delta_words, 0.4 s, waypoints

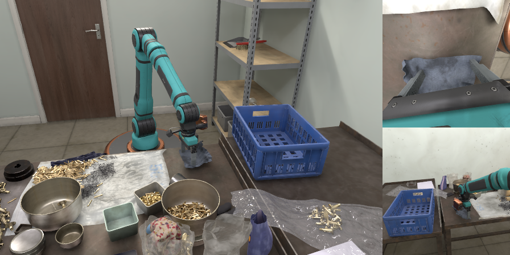R -10 738 1085, 0 100 0, -41 0 91, 110. Camera 1511, 0 47 88, 100 -1 0

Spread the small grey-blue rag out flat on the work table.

R right 11 up 60 near 7 cw 4 open 1
